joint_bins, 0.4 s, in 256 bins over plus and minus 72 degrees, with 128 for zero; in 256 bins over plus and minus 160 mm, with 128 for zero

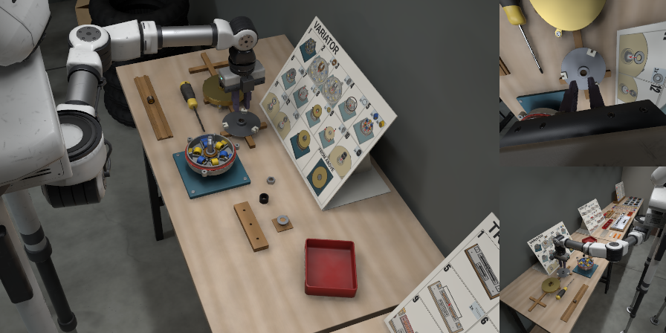R joints -80 95 96 87 84 85 81, 699 340 921, 0 -1 -100, 100 5 0, 20. Torso joints 668. Base. Camera 248 -831 1982, 26 64 -72, 93 -36 3

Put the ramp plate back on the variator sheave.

128 127 129 127 129 127 132 46 128 128 128 128
